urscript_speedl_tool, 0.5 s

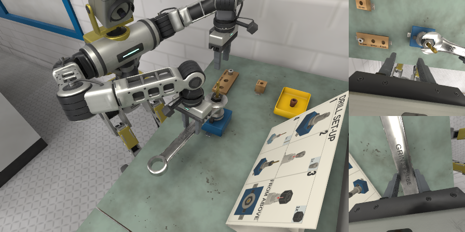R 7 563 457, -2 100 -1, -77 -1 64, 37. L 125 459 662, 0 100 0, -59 0 -81, 52. Base. Camera 713, -7 74 67, 100 9 0

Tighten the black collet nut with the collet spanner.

speedl(in_tool([-0.008, 0.078, -0.001, 0.00, -0.01, 0.47]), a=5) # right
rq_move(191) # right
speedl(in_tool([0.000, 0.000, 0.000, 0.00, 0.00, 0.00]), a=5) # left
rq_move(135) # left
set_base([0.000, 0.000, 0.000])
